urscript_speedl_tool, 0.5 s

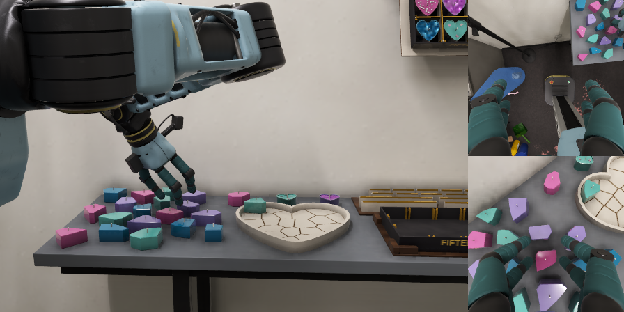R -121 283 964, 36 87 35, 70 0 -71, 44, tips 19 -30 131, 19 30 131, -19 29 131, -19 -29 131. L -519 -17 790, 4 98 19, 98 0 -19, 112, tips 19 66 131, 19 -66 131, -19 -66 131, -19 66 131. Base. Camera 1197, 0 22 98, 100 1 0

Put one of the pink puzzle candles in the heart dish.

speedl(in_tool([-0.030, 0.000, 0.050, 0.01, 0.00, -0.02]), a=5) # right
rq_move(141) # right
set_thumb([0.000, -0.006, 0.000]) # right
set_index([0.000, 0.006, 0.000]) # right
set_middle([0.000, 0.009, 0.000]) # right
set_ring([0.000, -0.010, 0.000]) # right
speedl(in_tool([0.000, 0.000, 0.000, 0.00, 0.00, 0.00]), a=5) # left
rq_move(0) # left
set_thumb([0.000, 0.000, 0.000]) # left
set_index([0.000, 0.000, 0.000]) # left
set_middle([0.000, 0.000, 0.000]) # left
set_ring([0.000, 0.000, 0.000]) # left
set_base([0.000, 0.000, 0.000])
